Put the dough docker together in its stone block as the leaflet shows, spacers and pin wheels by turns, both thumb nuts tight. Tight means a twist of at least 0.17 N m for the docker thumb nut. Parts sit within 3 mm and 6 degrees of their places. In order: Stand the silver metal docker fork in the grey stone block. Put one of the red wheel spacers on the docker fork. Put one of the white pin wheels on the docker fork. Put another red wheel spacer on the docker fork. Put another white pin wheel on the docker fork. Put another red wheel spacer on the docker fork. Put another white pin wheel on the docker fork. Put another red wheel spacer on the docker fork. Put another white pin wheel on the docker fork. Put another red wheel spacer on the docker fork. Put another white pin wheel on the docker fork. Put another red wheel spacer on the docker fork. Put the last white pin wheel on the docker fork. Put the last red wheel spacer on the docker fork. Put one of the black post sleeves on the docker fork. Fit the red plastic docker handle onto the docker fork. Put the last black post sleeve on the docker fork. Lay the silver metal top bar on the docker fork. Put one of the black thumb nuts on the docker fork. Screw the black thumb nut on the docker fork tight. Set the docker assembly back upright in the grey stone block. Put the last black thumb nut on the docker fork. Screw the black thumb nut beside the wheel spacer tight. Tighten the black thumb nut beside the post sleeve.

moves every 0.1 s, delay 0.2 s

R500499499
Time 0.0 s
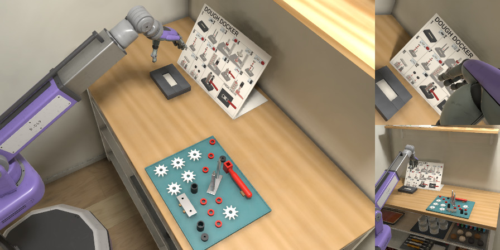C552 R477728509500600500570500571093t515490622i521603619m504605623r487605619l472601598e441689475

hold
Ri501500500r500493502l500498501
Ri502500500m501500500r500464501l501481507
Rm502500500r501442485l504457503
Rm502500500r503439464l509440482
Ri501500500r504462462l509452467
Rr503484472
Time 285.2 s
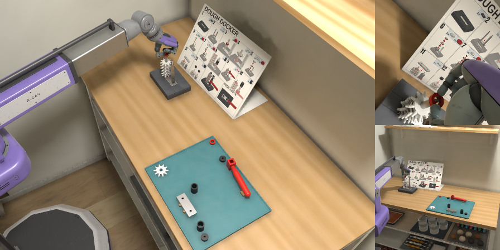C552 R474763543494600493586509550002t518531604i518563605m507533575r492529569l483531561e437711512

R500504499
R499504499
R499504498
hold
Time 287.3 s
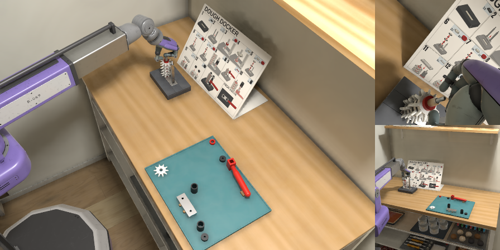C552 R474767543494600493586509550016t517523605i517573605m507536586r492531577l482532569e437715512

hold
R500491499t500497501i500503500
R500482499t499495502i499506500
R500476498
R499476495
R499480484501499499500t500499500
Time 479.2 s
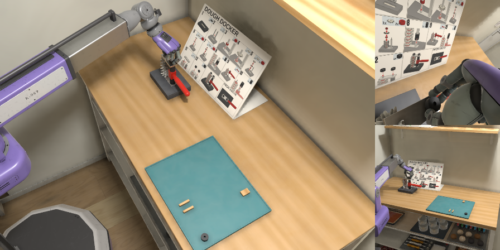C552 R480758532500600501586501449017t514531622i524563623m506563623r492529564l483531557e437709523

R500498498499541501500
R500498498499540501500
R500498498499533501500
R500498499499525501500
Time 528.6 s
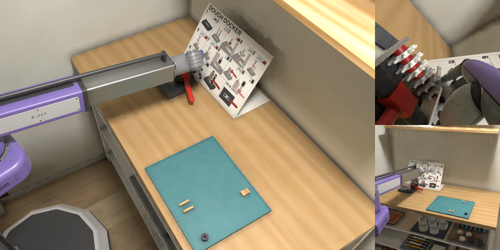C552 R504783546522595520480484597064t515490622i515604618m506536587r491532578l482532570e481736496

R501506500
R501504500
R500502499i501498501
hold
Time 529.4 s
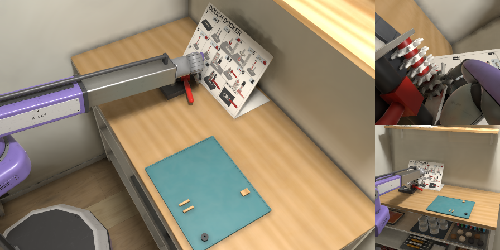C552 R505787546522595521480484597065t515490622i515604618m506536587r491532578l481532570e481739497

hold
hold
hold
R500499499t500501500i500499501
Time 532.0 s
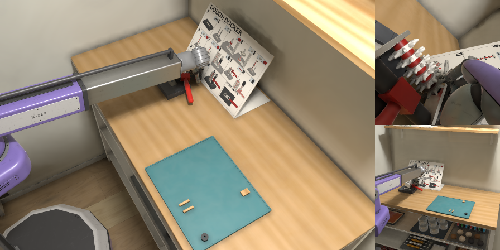C552 R505787546512599510483492598061t515493622i515601619m506537587r491531578l482532570e486736501

Rt500505500i501500500
Rt499505500i500501500
R500499499t500507501i500495502r500500499
Rt500517500i500484503m500498496r500499496l501500497
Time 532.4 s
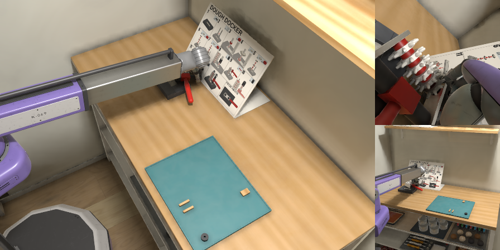C552 R506787546512599510483492598055t515498622i515599620m506537587r491531578l482532570e486736501

Rt501527499i501473503l501499496
Rt501529498i501474503m500498496r500499496l502499496
Rt501531497i500474502m500498496r500499496l502499496
Rt501527496i500475501m500498496r500499496l502500496
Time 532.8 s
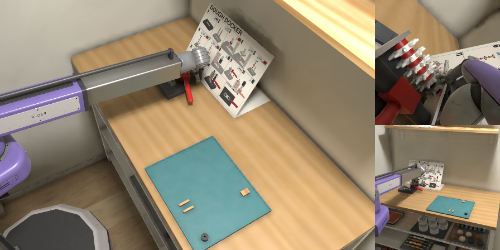C552 R506787546512599510483492598050t515500622i516597621m506535584r492530576l482532567e486736501

Rt502536493i500468500m500499496r500499496l501499496
Rt500504500i498501500m500500499r500500499l501500499
Rt500506500i499494501m500503506r499502505l500502507
Rt500508499i499493501m500502505r499502503l500502506
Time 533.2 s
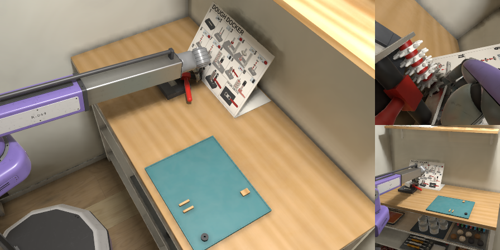C552 R506787546512599510483492598038t515508622i517590622m506533579r492529572l483531562e487736501

Rt500509499i499491501m500501502r500501500l500501503
Rt500509499i500491501m500499497r500500497l501500499
Rt500508499i500491500m500499496r500499496l501499497
Rt500508499i500492500m500499496r500499496
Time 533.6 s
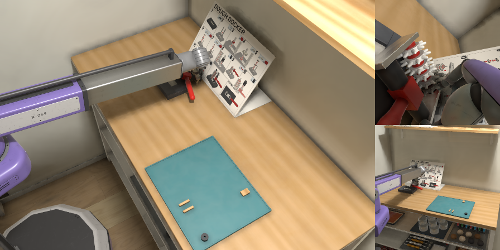C552 R506787546512599510483492598029t516515622i516584623m506535583r491531575l482532567e486736501

Rt500508499i500492500m500499497r500499496l501500498
Rt501513497i501487498m500499498r500500497l501500498
Rt501514497i501485498m500500498r500500497
Rt501513497i501488497m500500498l501500498
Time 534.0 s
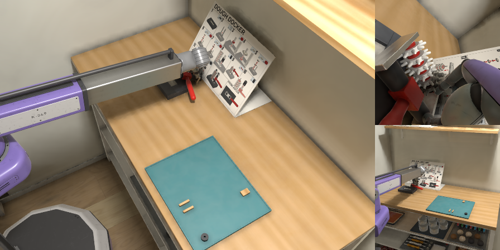C552 R506787546512599510483492598014t516524621i516574623m507534578r492530571l483531564e486736501

Rt500505500i500497499m500500499l500500499
Rt501504500i500498500
Rt501503500i500498500l500500501
Rt501505499i500495499
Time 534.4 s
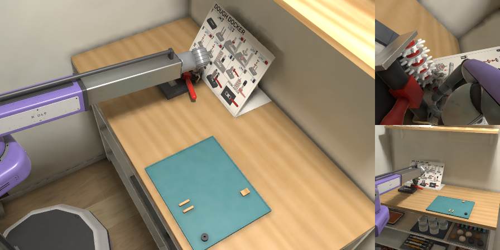C552 R506787546512599510483492598000t516537618i517559621m507533576r492530568l483531562e486736501

Rt501507498i501493498l501500500
Rt501507498i501493498m500500499r500500499l500500499
Rt501507498i501493498m500500498
Rt501508497i501492498r500500498l500500499
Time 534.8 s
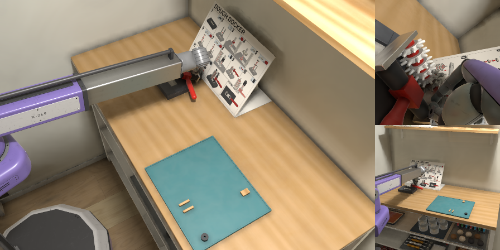C552 R506787546512599510483492598000t516542618i517555620m507533576r492530568l483531562e486736501

Rt499492504i498514503m499503511r499502511l499501509
Rt499495504i498510502
Rt499497504i499505501
Rt499499502i500496499m500501504
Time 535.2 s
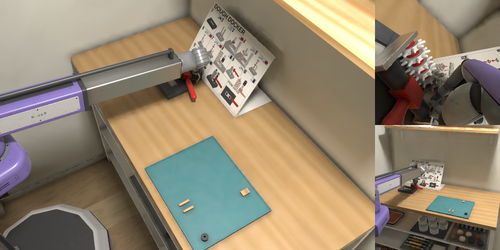C552 R506787546512599510483492598000t516543618i517556621m507534577r492530569l483531563e486736501

Rt499501502i500498500
Rt499501501i500498500
Rt499501501i499503500
Ri500499500
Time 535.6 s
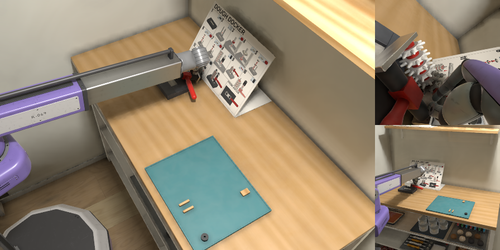C552 R506787546512599510483492598000t516543621i516560622m506536585r491531578l482532570e486736501

Ri501496499
hold
hold
Ri500499500
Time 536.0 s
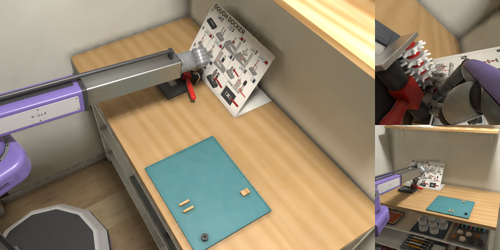C552 R506787546512599510483492598000t517544622i516560622m506536587r491532579l482532570e486736501

Ri499506501
Ri499504501
Ri499500500
Ri500496499r500500499
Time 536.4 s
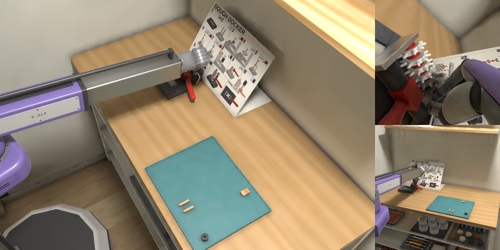C552 R506787546512599510483492598000t517544622i517559622m506536587r491532579l482532570e486736501

hold
Ri501496499
Ri500499500
hold
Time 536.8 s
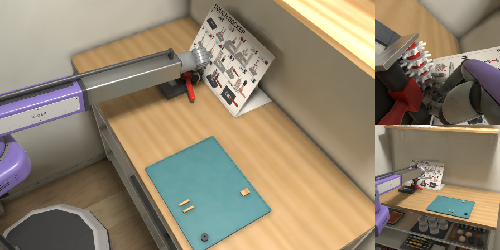C552 R506787546512599510483492598000t517543622i516558621m506536587r491532578l482532570e486736501

Ri500499500
Ri500496499
hold
Rt499506497i501494498m500500499
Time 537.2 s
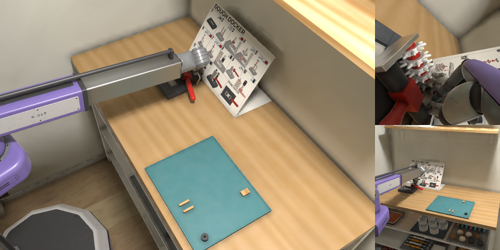C552 R506787546512599510483492598000t517543622i517557621m506536587r491532578l482532570e486736501

Rt501517492i503485494m501498496r500499496l501500497
Rt503526487i504478490l502499496
Rt504525486i504478489m501498496r500499496
Rt506523487m500498496r500499496l502499496
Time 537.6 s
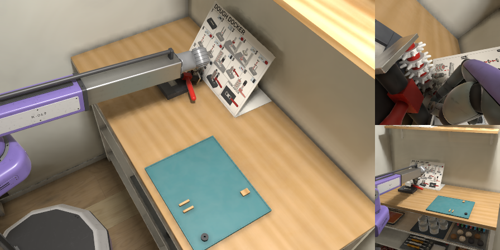C552 R506787546512599510483492598000t515545621i518552620m506536586r491531577l482532570e486736501

Rt503500500i499500500m501498496r500499496l501499497
Rt504502499i500498499m501498496r500499496l500500498
Rr500500498l499501500
Rt504501500i500501500m501500499r500500501l499501502
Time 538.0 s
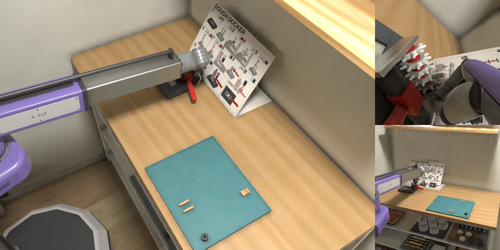C552 R506787546512599510483492598000t511548620i518549619m505535583r491530572l484530564e486736501

Rt506516493i502487494m501500498r500500501l500501501
Rt507523488i504481490m501499496r500500497l501500497
Rt506516492i502488494m501499496r500499496
Rt503495502i498507502m500499498r500500499l500500499
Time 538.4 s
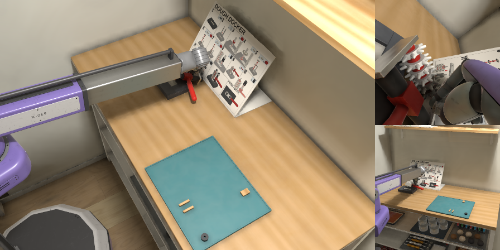C552 R506787546512599510483492598000t512548620i519546618m506535580r491530571l483531565e486736501

Rm500500502r500501504l499500504
Rm500500504r500501507l499501506
Rt508523487i504480489m501499501r500500501l500500502
Rt507527486m501499496r500499496l501500496
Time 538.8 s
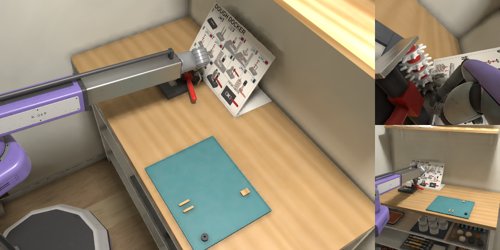C552 R506787546512599510483492598000t511545621i518549619m506535580r491530571l483531565e486736501

Rm501499496r500499496l501500496
Rt504495502i498509503m501499496r500500496l501500497
Rt504491504m501499501r500501501l500500502
Rm501499504r500501505l500500505
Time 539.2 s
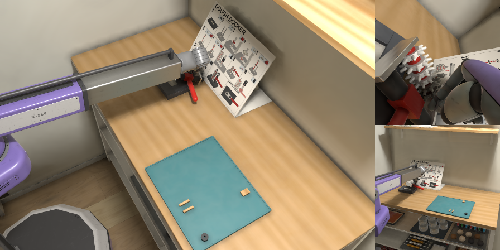C552 R506787546512599510483492598000t511553618i520539615m506535579r492529570l483531563e486736501

Rm501500506r500501506l499501506
Rt505493504i498510504r500501505l499501505
Rt505494503i498509504m501501505
Rt505497502i498507503l500500501
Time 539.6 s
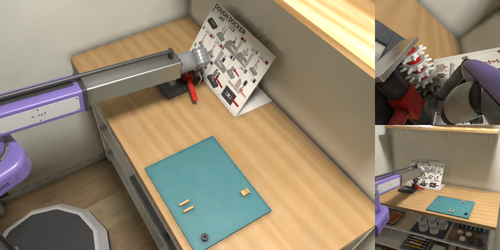C552 R506787546512599510483492598000t510553617i519541615m505535580r492530574l483532568e486736501

Ri499506503m501500504r500500499l501500499
Rt505492505i498511505r500500499l500500499
Rm501500505r500500501l500500501
Rt505491505m501501506
Rt505491504r500500502
Ri498511504
hold
hold
Rm501501506
hold
Rl500500501
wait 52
R499491499i498511504m501501504
R498482499t505488505i498513505
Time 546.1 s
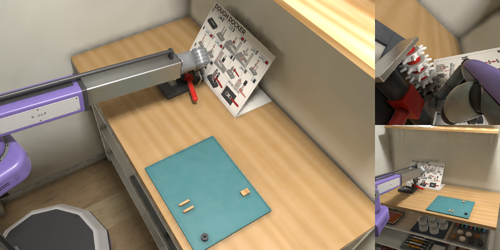C552 R506787546512599510483492598000t510553617i519542616m505536581r492531578l482532571e486736501

R497476498t504485504i497516505
R496477497500500501500t504483504i497517505m501501504
R497478496499501501500
R498480496499503501500i497518506m501501504
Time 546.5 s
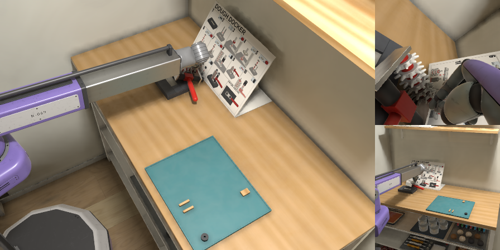C552 R505780545512599510483492598000t510552617i519542616m505536580r492531578l482532571e486731501

R497486494498508502500
R497490491497513504500
R497492489496515504500
R497492489496517505500
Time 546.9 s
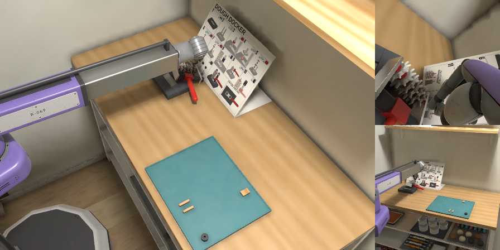C552 R504774544510599507491494599000t509549616i519541616m505535579r492531578l482532571e484725500

R497493489496517505500
R497494489496517505500
R498496491496517504500
R498497493496517504500
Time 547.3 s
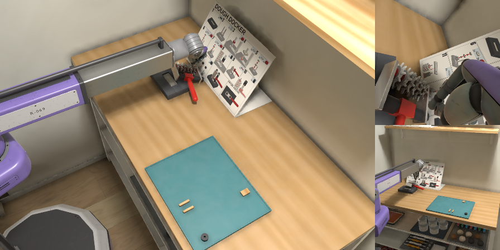C552 R503771539504600500514500599000t509549616i519542616m505535579r492531578l482532571e479721498

R498499494495517505500
R499500494495517505500
R499500493496517505500
R499500493496517505500
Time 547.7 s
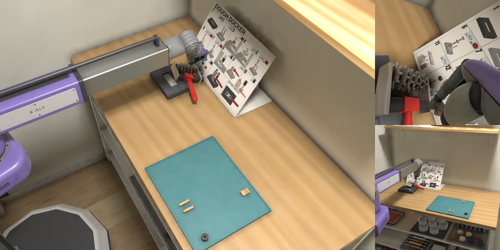C552 R502771536496600493537508592000t509549616i519542616m505535579r492531578l482532571e476719498

R499500493496517505500m501501504
R499500494495517504500
R499500493495517504500
R499500493496517505500
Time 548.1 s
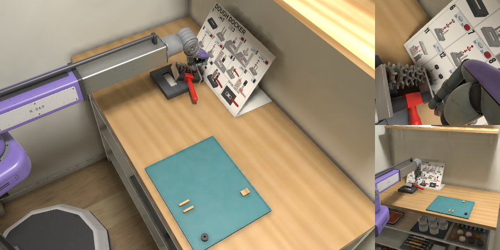C552 R502772534487599490558516580000t509549616i519542616m505535579r492531578l482532571e474718500

R499500493496517505500
R499500494495516505500t506490504
R499500494495516505500
R499500494496517505500
